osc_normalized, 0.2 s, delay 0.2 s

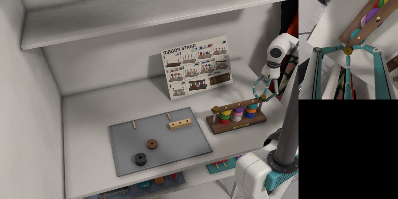R 406 -413 147, 0 0 -100, 100 -5 0, 36, tips 0 -25 200, 22 12 199, -21 12 199. Base. Camera -201 530 1133, 65 -31 -70, -49 -87 -7

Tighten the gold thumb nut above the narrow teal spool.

[0.000, 0.000, 0.000, 0.000, 0.000, 0.000, 0.62, 0.000, 0.018, 0.000, -0.012, 0.002, -0.003, 0.013, -0.007, 0.000, 0.000, 0.000, 0.000]
